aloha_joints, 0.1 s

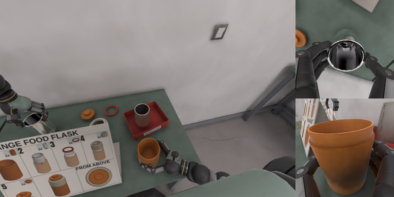R joints -43 31 -7 125 -27 15 99, 328 -75 64, 61 79 -9, 79 -61 0, 94, tips 0 -58 146, 23 53 146, 0 54 146, -23 54 146. L joints 116 48 -130 80 -73 20 48, 582 428 161, 0 0 -100, -34 94 0, 75, tips 0 50 145, 23 -38 146, 0 -43 147, -23 -38 146. Torso joints 731. Base. Camera 131 -18 658, 66 -17 -73, -25 -97 0
[2.020, 0.846, -2.269, 1.389, -1.271, 0.349, 0.838, 0.60, 0.000, 0.050, 0.145, 0.023, -0.038, 0.146, 0.000, -0.043, 0.147, -0.023, -0.038, 0.146, -0.750, 0.533, -0.116, 2.177, -0.471, 0.265, 1.725, 0.75, 0.000, -0.058, 0.146, 0.023, 0.053, 0.146, 0.000, 0.054, 0.146, -0.023, 0.054, 0.146, 0.731, 0.000, 0.000, 0.000]

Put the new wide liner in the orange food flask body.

[2.070, 0.840, -2.258, 1.380, -1.333, 0.376, 0.817, 0.48, 0.000, 0.032, 0.144, 0.023, -0.029, 0.145, 0.000, -0.029, 0.146, -0.023, -0.030, 0.145, -0.751, 0.534, -0.116, 2.177, -0.471, 0.265, 1.725, 0.63, 0.000, -0.022, 0.144, 0.023, 0.035, 0.146, 0.000, 0.034, 0.147, -0.023, 0.035, 0.146, 0.731, 0.000, 0.000, 0.000]
